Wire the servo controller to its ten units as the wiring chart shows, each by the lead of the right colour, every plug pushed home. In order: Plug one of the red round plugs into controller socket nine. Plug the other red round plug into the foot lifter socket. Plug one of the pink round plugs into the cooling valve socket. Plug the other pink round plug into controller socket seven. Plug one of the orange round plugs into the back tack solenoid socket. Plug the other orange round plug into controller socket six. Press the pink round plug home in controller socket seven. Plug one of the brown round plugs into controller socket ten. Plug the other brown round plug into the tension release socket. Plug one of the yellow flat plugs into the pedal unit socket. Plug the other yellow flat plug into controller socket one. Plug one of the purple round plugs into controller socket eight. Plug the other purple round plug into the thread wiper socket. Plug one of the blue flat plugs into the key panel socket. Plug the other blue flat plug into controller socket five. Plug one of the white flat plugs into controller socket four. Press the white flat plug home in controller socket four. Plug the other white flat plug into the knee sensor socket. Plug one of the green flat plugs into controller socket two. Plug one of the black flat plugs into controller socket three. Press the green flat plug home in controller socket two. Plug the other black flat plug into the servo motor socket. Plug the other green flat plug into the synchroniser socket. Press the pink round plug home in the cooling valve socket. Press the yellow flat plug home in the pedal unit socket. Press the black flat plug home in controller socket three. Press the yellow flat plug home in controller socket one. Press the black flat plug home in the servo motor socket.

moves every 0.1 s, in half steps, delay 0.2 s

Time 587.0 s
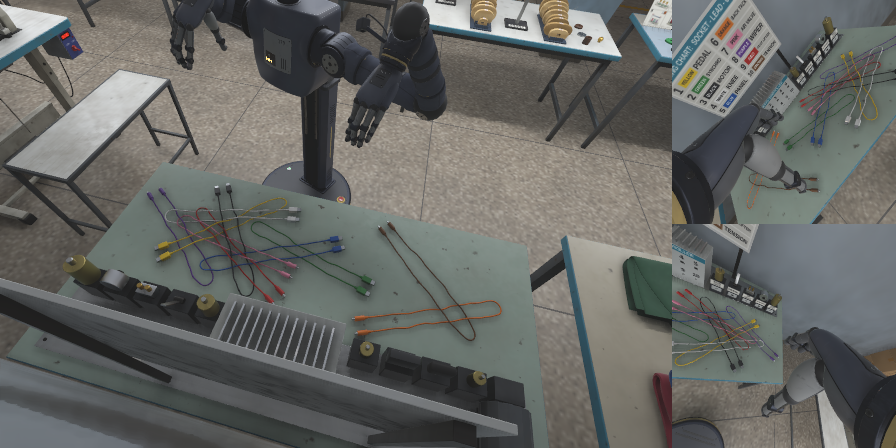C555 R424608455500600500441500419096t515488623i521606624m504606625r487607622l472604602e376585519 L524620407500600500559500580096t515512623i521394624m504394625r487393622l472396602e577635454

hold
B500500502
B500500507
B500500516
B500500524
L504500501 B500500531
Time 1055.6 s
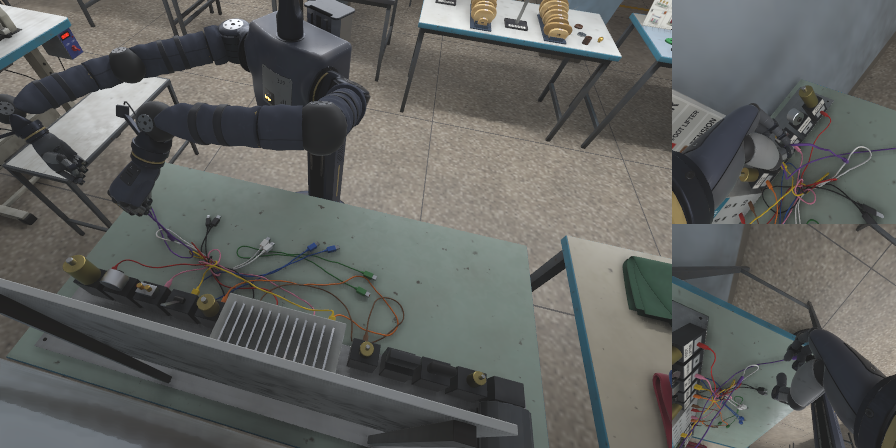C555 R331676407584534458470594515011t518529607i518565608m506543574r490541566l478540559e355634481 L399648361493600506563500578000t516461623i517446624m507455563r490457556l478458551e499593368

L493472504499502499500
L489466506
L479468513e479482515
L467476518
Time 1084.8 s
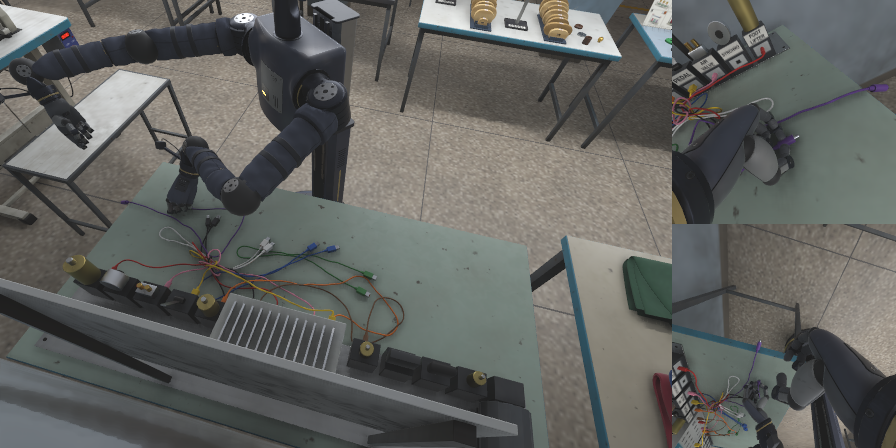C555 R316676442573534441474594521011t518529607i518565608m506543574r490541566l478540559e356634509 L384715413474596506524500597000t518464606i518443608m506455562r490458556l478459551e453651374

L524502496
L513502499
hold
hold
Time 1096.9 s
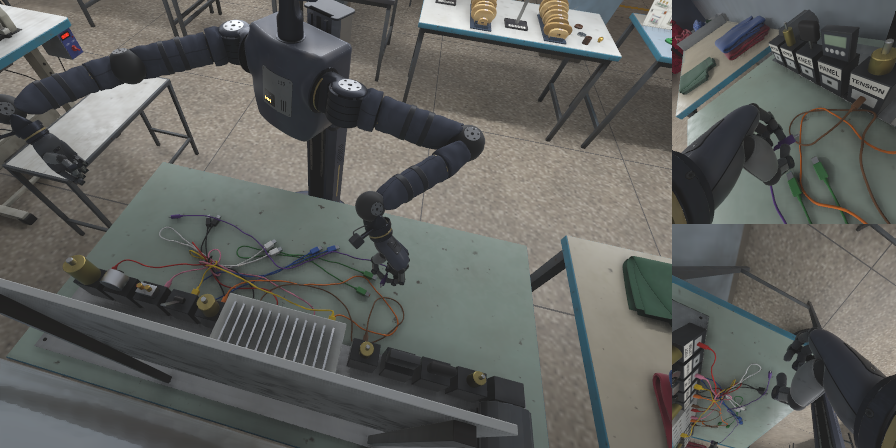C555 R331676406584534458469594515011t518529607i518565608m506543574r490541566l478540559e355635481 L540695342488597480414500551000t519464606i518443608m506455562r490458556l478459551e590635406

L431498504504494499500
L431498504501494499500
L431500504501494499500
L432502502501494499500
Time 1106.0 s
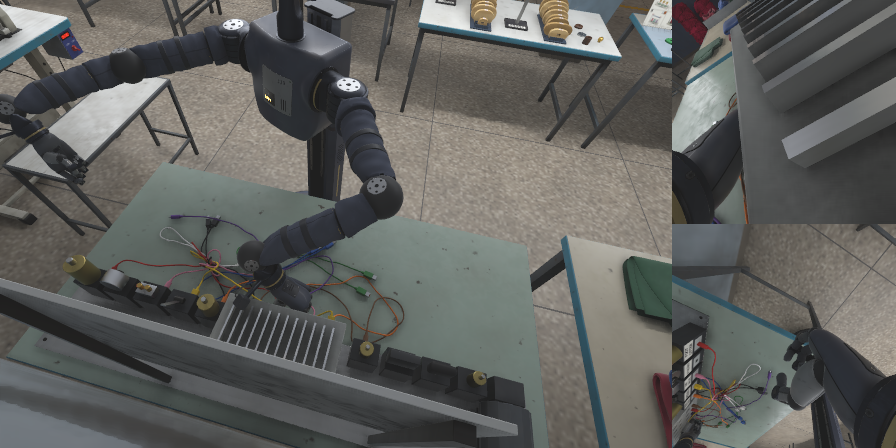C555 R331676406584534458469594515011t518529607i518565608m506543574r490541566l478540559e355634481 L484705318494598481404500529000t518464606i518443608m506455562r490458556l478459551e532630360

L500500508
L500500506
hold
hold
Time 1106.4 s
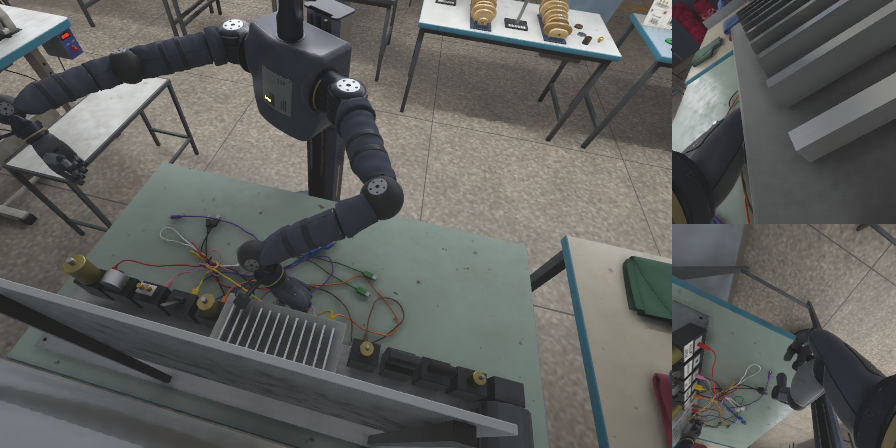C555 R331676406584534458470594515011t518529607i518565608m506543574r490541566l478540559e355634481 L484705318494598481404500529000t519464606i518443608m506455562r490458556l478459551e532630360

hold
hold
hold
L501498501500500500500
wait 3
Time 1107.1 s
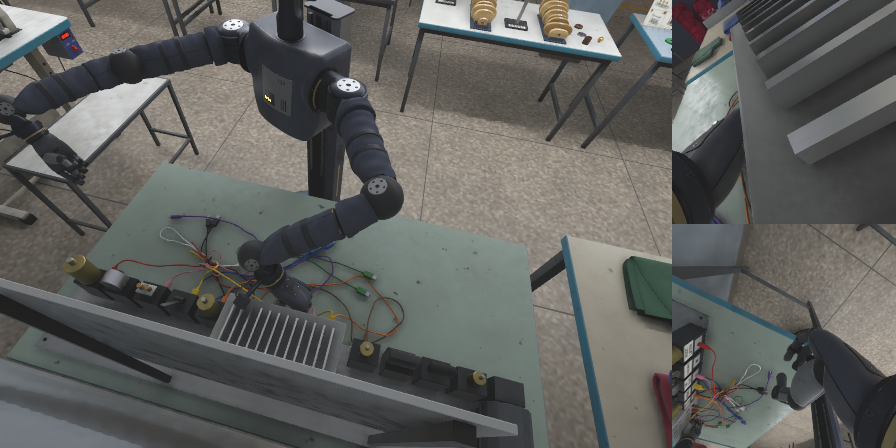C555 R331676406584534458470594515011t518529607i518565608m506543574r490541566l478540559e355634481 L484705318494598481404500529000t519464606i518443608m506455562r490458556l478459551e532630360

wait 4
Lt501482489i504518488r500499500
L500500503t501487492i503513492m500501503r500500501l500500501
Lt500497497i501503497m500501506r500502506l501502505
L499500504t499504500i500495499m500502509
Lt499505501i499494500m500500504r500501507l501501506
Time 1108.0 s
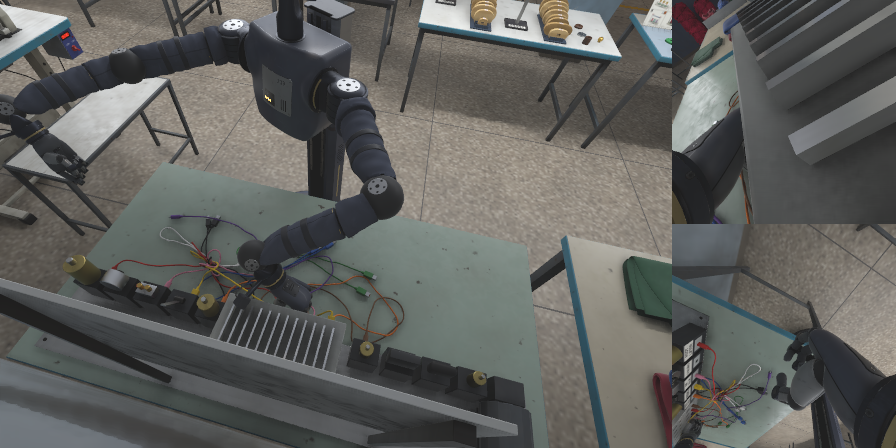C555 R331676406584534458469594515011t518529607i518565608m506543574r490541566l478540559e355634481 L484705318494598481404500529000t519464606i518443608m506456565r490458558l478459553e532630360

L500500503t499505502i499495501m500500502r500500505
Lt499504501i499496501m500500502r500500502l500500503
Lt500501500m500501504r500500502
Lm500500502r500500501
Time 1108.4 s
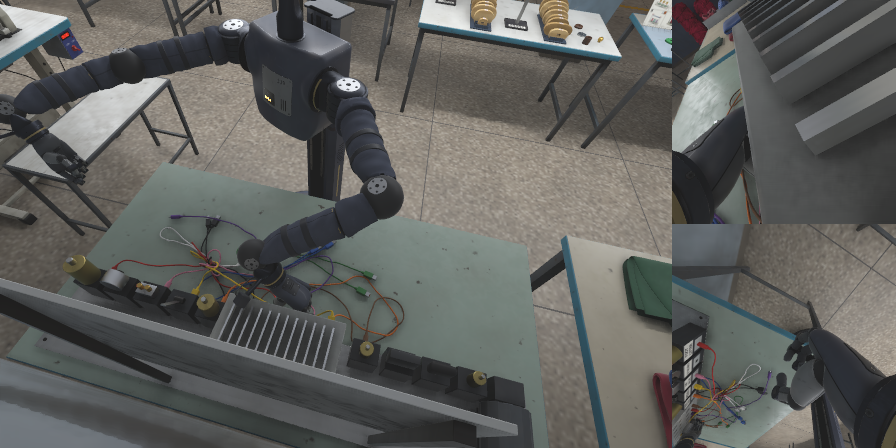C555 R331676407584534458470594515011t518529607i518565608m506543574r490541566l478540559e355634481 L484705319494598481404500529008t517469607i518437608m506457571r490460565l479461559e532630360

L500496500i500500499m500500502
L500492500t501496498i501504498m500499500r500500499l500500499
L500486500t500494497i501507497m500500497r500500497l500500497
L501482501t501491496i502509496
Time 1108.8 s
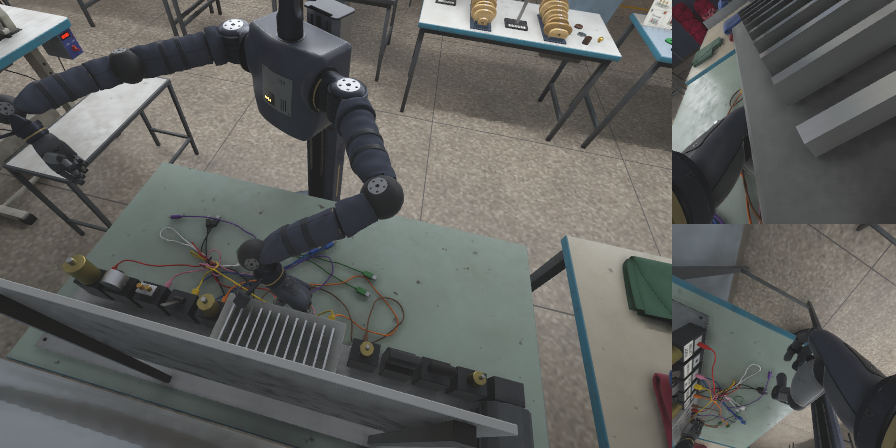C555 R331676407584534458470594515011t518529607i518565608m506543574r490541566l478540559e355634481 L484705319494598481404500529007t518469606i518436607m507457574r490460566l479461559e532630360

L501478504i501506498m500500497r500500497l501500497
L503476511t500498500i500502500m500500497r500500497
L506478520t500501502i500499502m500500497r500500497l501499498
L508482531m500500497r500500497l500500498
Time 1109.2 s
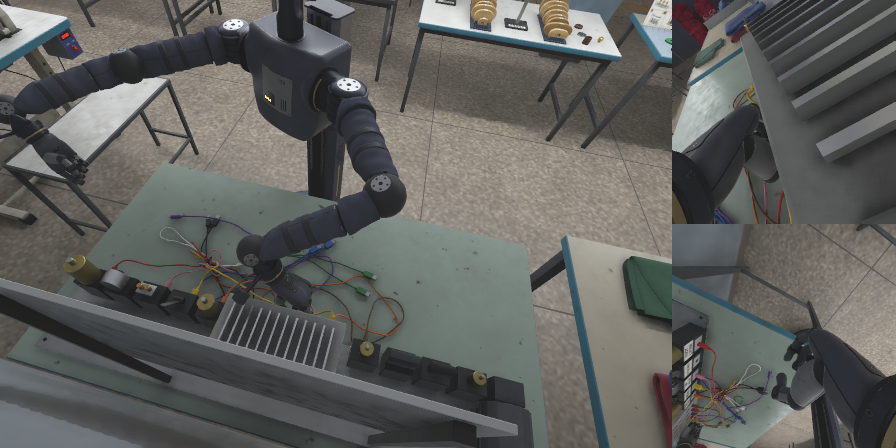C555 R331676406584534458470594515011t518529607i518565608m506543574r490541566l478540559e355634481 L484700320494598481404500529000t518460603i519445604m507457569r490460562l479461556e534628360

L512486544i500499502m500500497l500499498
L514488554t499501501m500499499r500499499
L515486561t499507502i498494502m500501507r500501504l500502504
L514486562l500502504
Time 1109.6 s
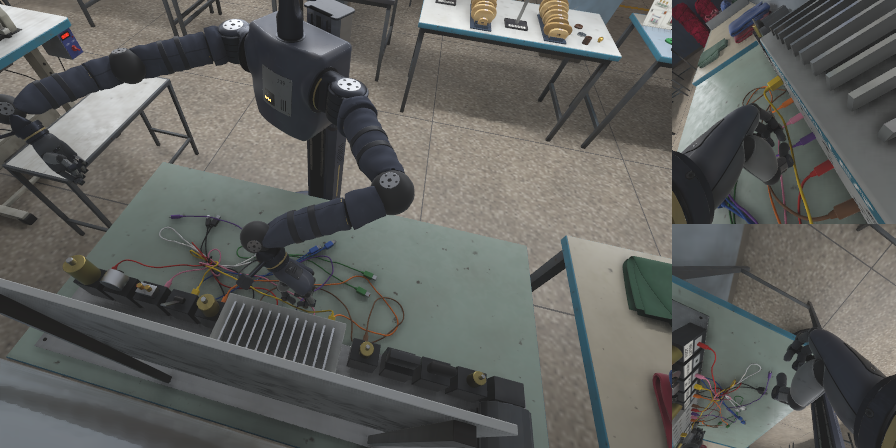C555 R331676406584534458470594515011t518529607i518565608m506543574r490541566l478540559e355634481 L487697328494598481404500529000t518462605i519443607m507456566r490459559l479460553e539627361

L508490540m500500506r500502503
L503496514i500499500r500500502l500500502
hold
hold
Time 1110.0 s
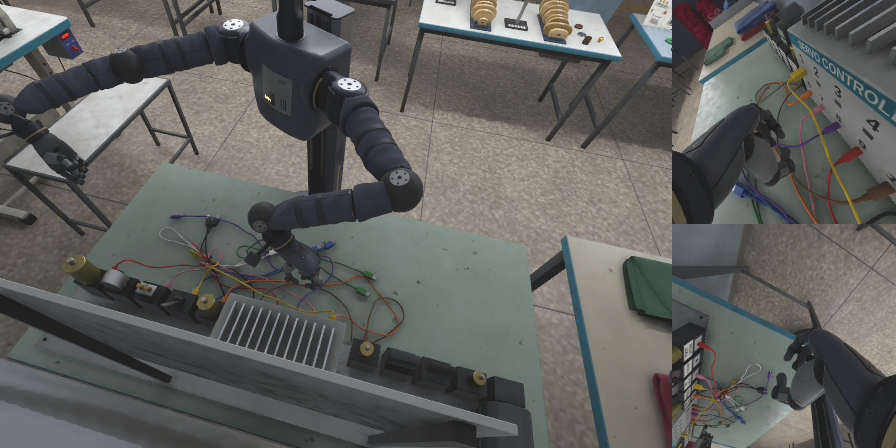C555 R331676407584534458470594515011t518529607i518565608m506543574r490541566l478540559e355634481 L489695337494598481404500529006t517469607i518437608m507457573r490461564l479462557e542627363

Lr500499501l500499501
Lt500503500i500497500r500499501
L491496508500504500500r500499501
L482490518497510500500l500500501
L472484528497516500500
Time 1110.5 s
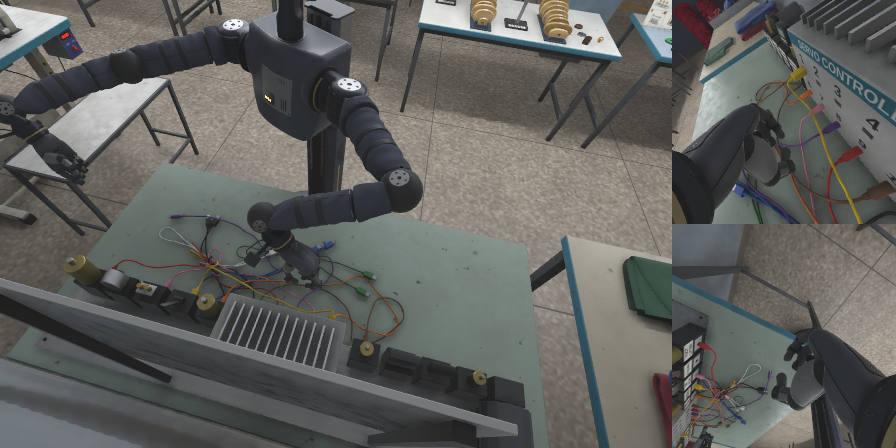C555 R331676407584534458469594515011t518529607i518565608m506543574r490541566l478540559e355634481 L488695337494598481404500529009t517470607i518436608m507457574r490460565l479461559e542627362

L463480537497522500500
L452478548497526503500e470476493
L443476553497530503500e458464491
L439474555496532501500e449460491
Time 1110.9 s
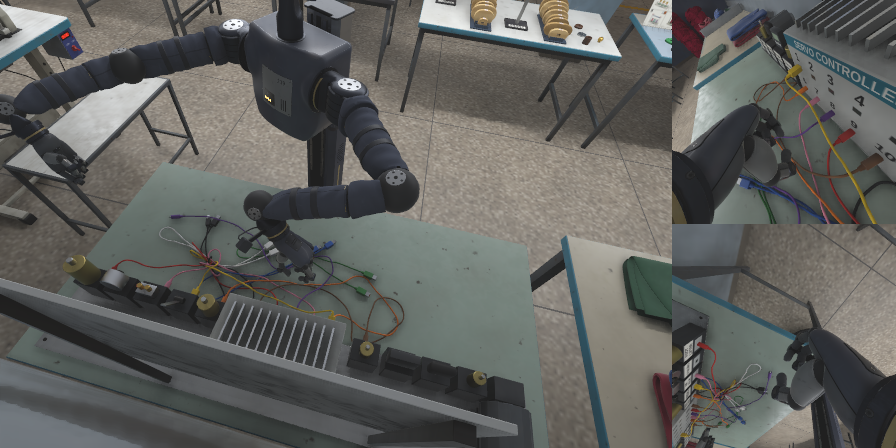C555 R331676406584534458469594515011t518529607i518565608m506543574r490541566l478540559e355634481 L481691344491598480409500542011t517471607i518435608m507457574r490460566l479461560e537624361

L437476556496532501500e442460493
L433482552499532501500e438470494
L429488548499532501500
L425494546500532500500
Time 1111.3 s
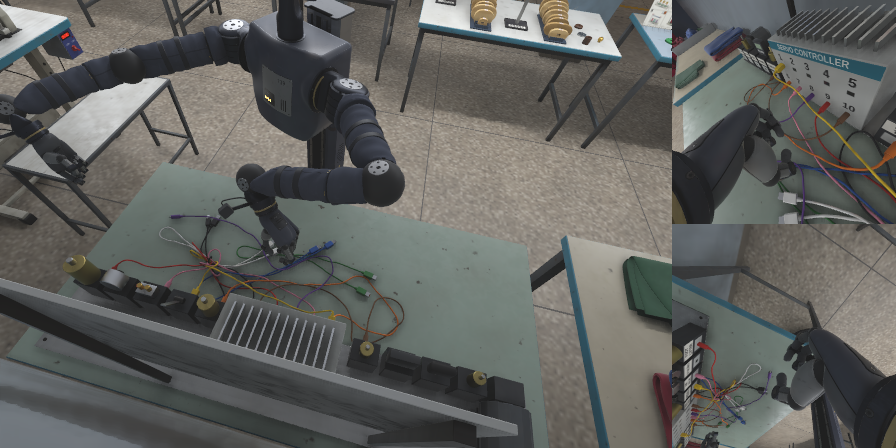C555 R331676407584534458469594515011t518529607i518565608m506543574r490541566l478540559e355634481 L468686355485597480421501562011t517471607i518435608m507457574r490460566l479461560e525616359

L422498546500532500500e425488501
L422500546501532501500e422470509
L422500546501532501500e425470512
L423500548500532500500
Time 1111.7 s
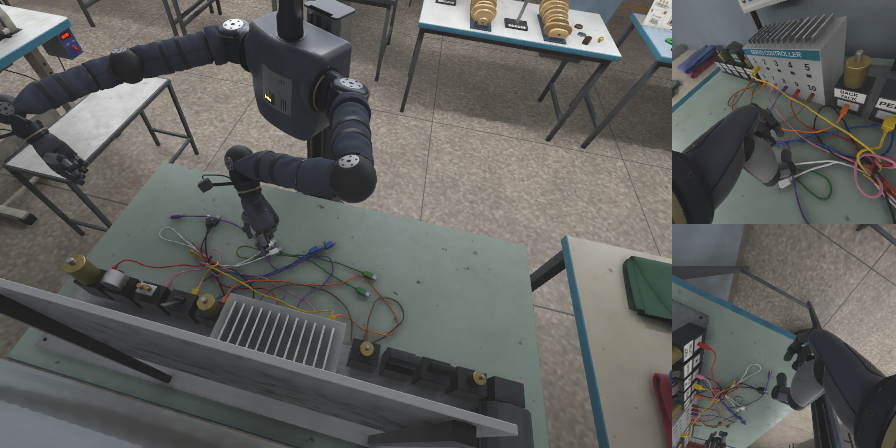C555 R331676406584534458469594515011t518529607i518565608m506543574r490541566l478540559e355634481 L451685365480597483438501578011t517471607i518435608m507457574r490460566l479461560e509613360

L425502546500532500500
L423502545501532501500
L422500543501532501500
L423500545500530500500
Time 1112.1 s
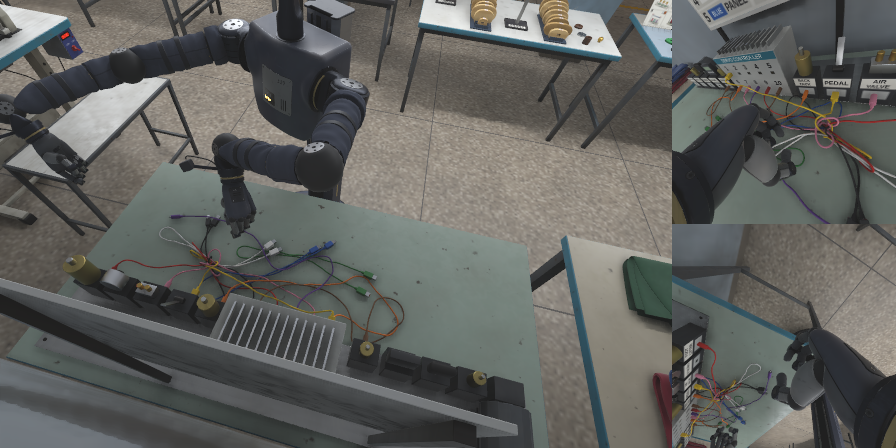C555 R331676407584534458469594515011t518529607i518565608m506543574r490541566l478540559e355634481 L435686376477597489458501591011t517471607i518435608m507457574r490460566l479461560e494611363

L423504545499528501500
L426512542500526503500
L428518538501522501500
L428524538501516501500
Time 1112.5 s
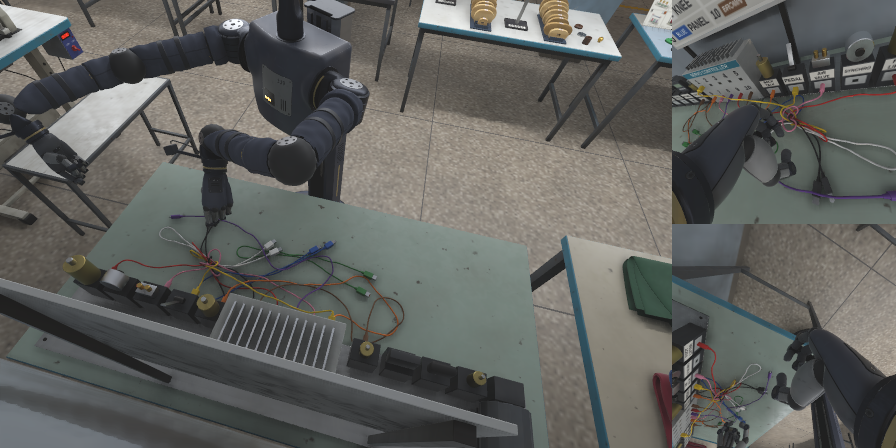C555 R331676407584534458469594515011t518529607i518565608m506543574r490541566l478540559e355634481 L418686385475597494479501598011t517471607i518435608m507457574r490460566l479461560e481612367

L426528536500514500500
L423530539500514500500e440534534
L423532539499514501500
L431540535500512503500
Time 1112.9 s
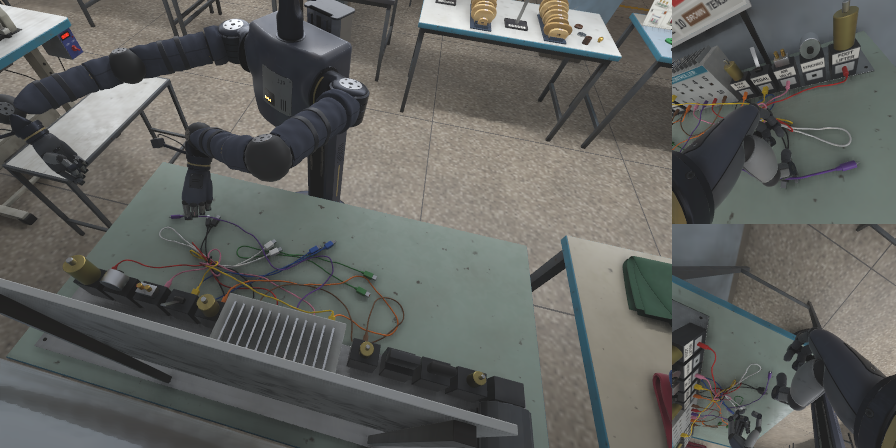C555 R331676406584534458469594515011t518529607i518565608m506543574r490541566l478540559e355634481 L402692393475597497491500600011t517471607i518435608m507457574r490460566l479461560e468618374

L440546528500510503500
L460552517500506500500
L479552510500504500500
L490542504
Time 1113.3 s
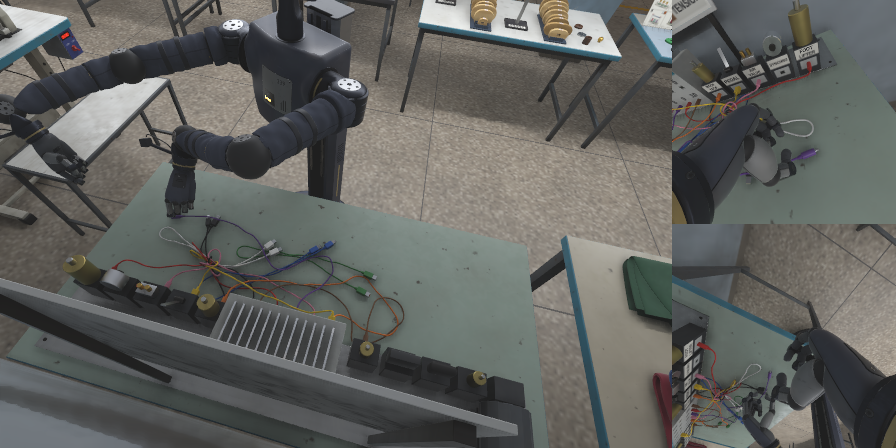C555 R331676407584534458469594515011t518529607i518565608m506543574r490541566l478540559e355634481 L388701400474597499499500600011t517471607i518435608m507457574r490460566l479461560e458625381

L497528500
L500516500
hold
L501500501
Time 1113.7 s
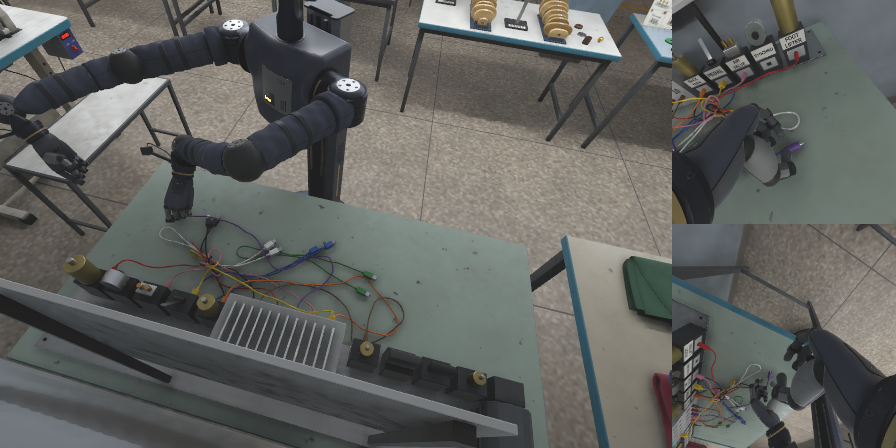C555 R331676406584534458469594515011t518529607i518565608m506543574r490541566l478540559e355634481 L385709401474597500500500600011t517471607i518435608m507457574r490460566l479461560e456630383

hold
hold
hold
L500500500
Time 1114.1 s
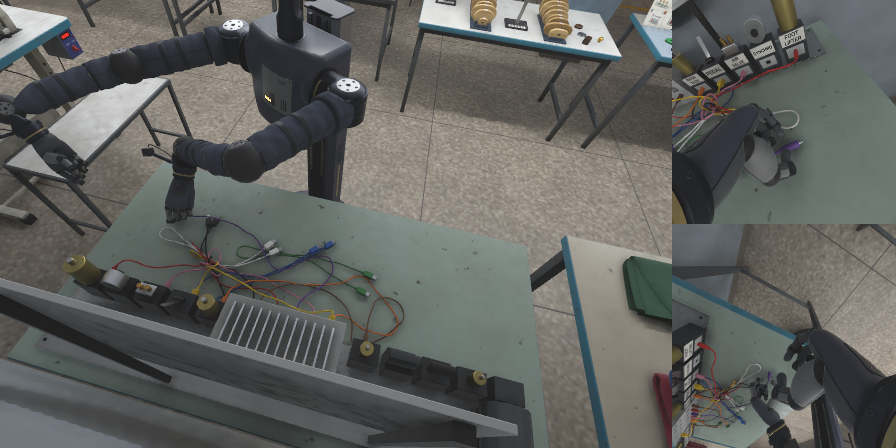C555 R331676407584534458470594515011t518529607i518565608m506543574r490541566l478540559e355634481 L386709401474597500500500600011t517471607i518435608m507457574r490460566l479461560e456630383

L499502499
L500504500
L500504500e501512499
L499504501e506520497
L499506501500502500500e506522494
L499506501e503516497
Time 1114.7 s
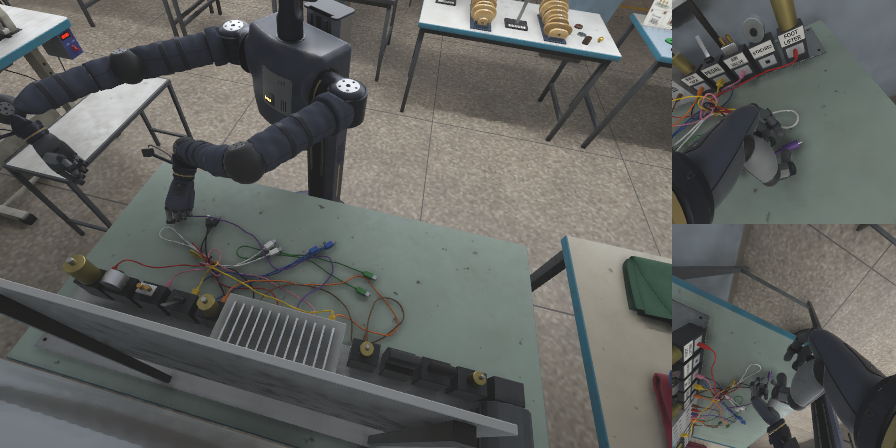C555 R331676407584534458470594515011t518529607i518565608m506543574r490541566l478540559e355634481 L385710401475597500500500600011t517471607i518435608m507457574r490460566l479461560e456632383

hold
L499500499
L500506500
L501508501
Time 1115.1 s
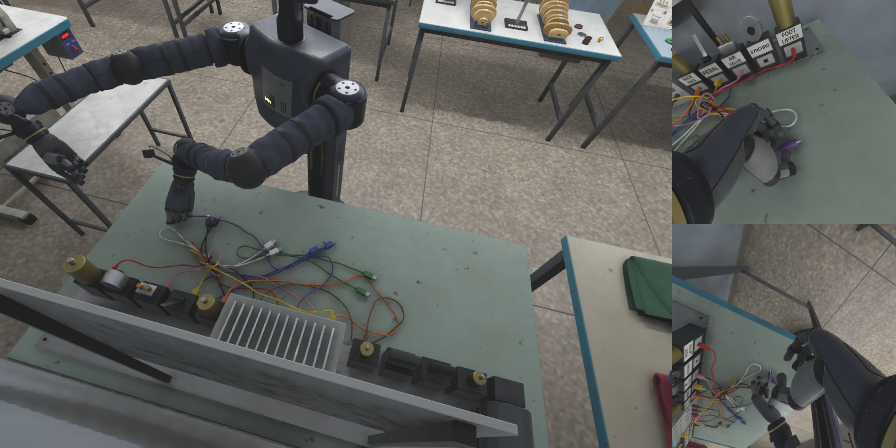C555 R331676406584534458470594515011t518529607i518565608m506543574r490541566l478540559e355635481 L385711401474597500501500600011t517471607i518435608m507457574r490460566l479461560e457634382

L500506500501502501500
L499504501
L499504501
L499504501
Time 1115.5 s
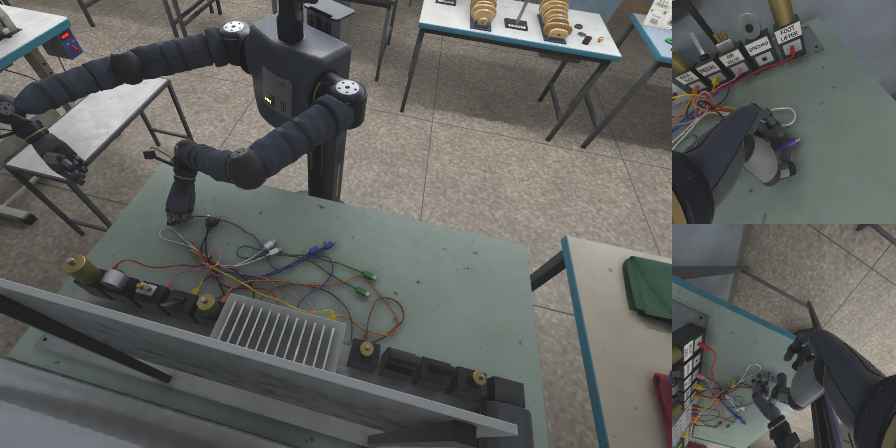C555 R331676406584534458470594515011t518529607i518565608m506543574r490541566l478540559e355635481 L385712401474597501502500600011t517471607i518435608m507457574r490460566l479461560e457635382

L500504500
L500506500
L500506500
L500506500
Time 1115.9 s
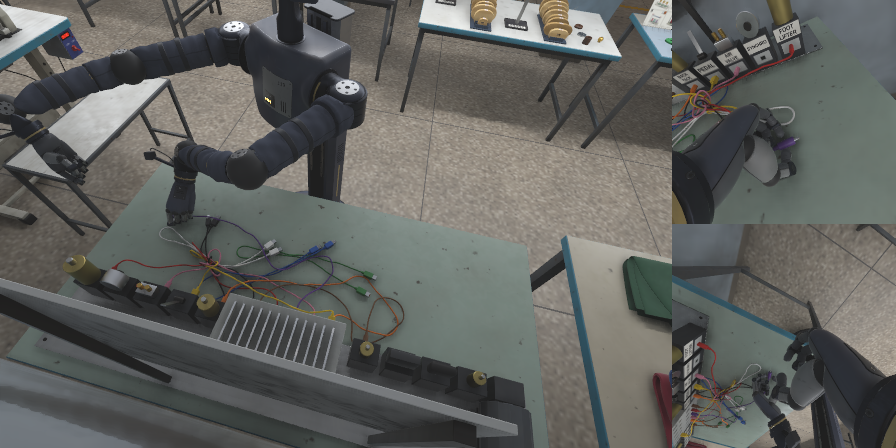C555 R331676407584534458470594515011t518529607i518565608m506543574r490541566l478540559e355635481 L385714402474596501502500600011t517471607i518435608m507457574r490460566l479461560e457636383

L500506500
L501506501
L501504501
L501504501
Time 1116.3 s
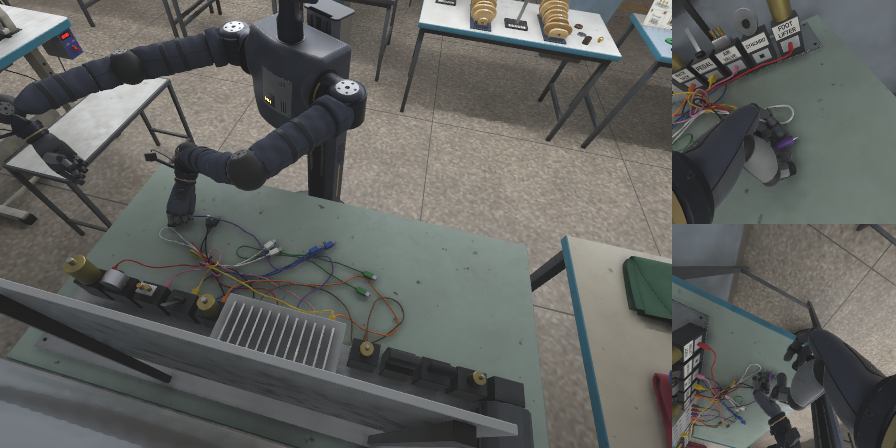C555 R331676407584534458470594515011t518529607i518565608m506543574r490541566l478540559e355635481 L385715402474596501502500600011t517471607i518435608m507457574r490460566l479461560e457637383

L500504500
L500506500
L500500500
Li499500500
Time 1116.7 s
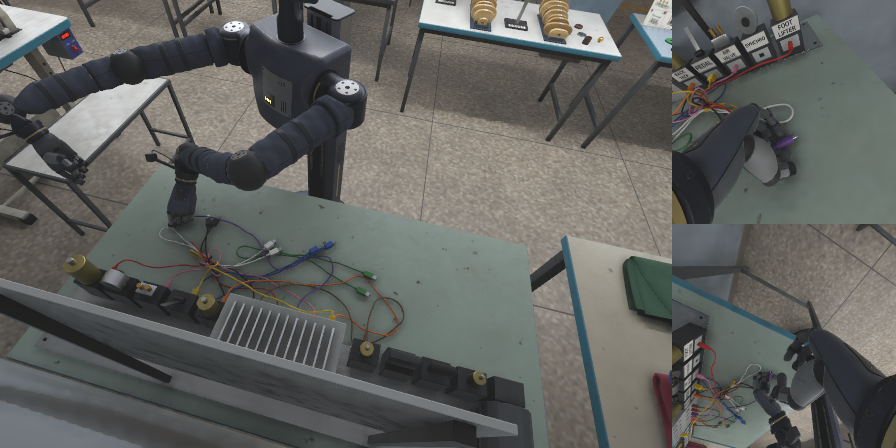C555 R331676407584534458469594515011t518529607i518565608m506543574r490541566l478540559e355635481 L385715402474596501502500600011t517471606i518435608m507457574r490460566l479461560e456637383

hold
hold
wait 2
Lt500496500i500504500
Lt500495500i501505500
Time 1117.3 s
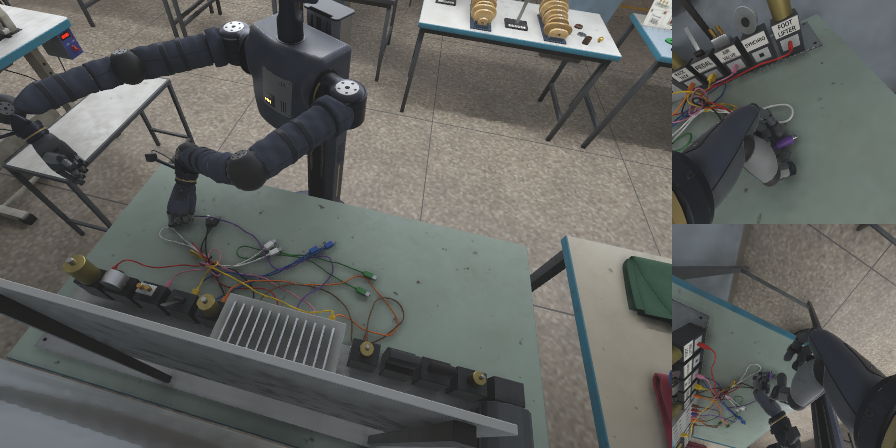C555 R331676407584534458470594515011t518529607i518565608m506543574r490541566l478540559e355635481 L385715402474596501502500600011t517471606i517435608m507457574r490460566l479461560e456637383

Li501505500
Li501505500
Li500505500
L500502500i500501500
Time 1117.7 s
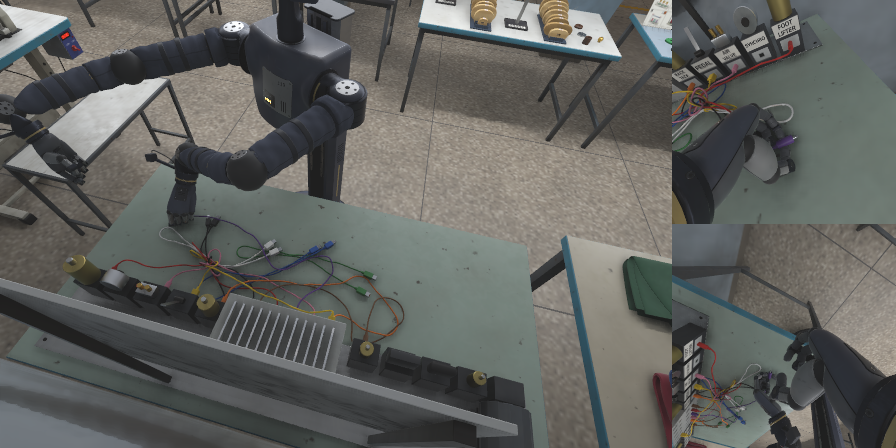C555 R331676407584534458470594515011t518529607i518565608m506543574r490541566l478540559e355635481 L385715402474596501502500600003t517467606i518440608m507457574r490460566l479461560e456637383

Lt501496497i501505496m500500499r500500499l500500499
Lt502489493i503511492m500500497r500500497l501500497
Lt502483490i503517489
Li502515491m500500497r500500497l501500497
